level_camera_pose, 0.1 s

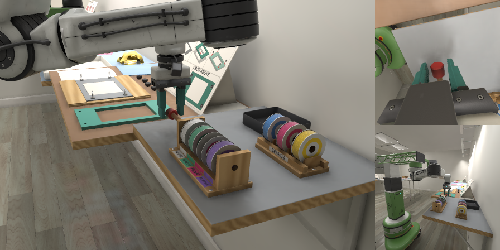R -41 328 926, 1 100 -3, 92 0 40, 41. Camera 383, 0 37 93, 100 -1 0
R490582482501600497592500540041

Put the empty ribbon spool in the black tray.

R489574482501600497594500535041
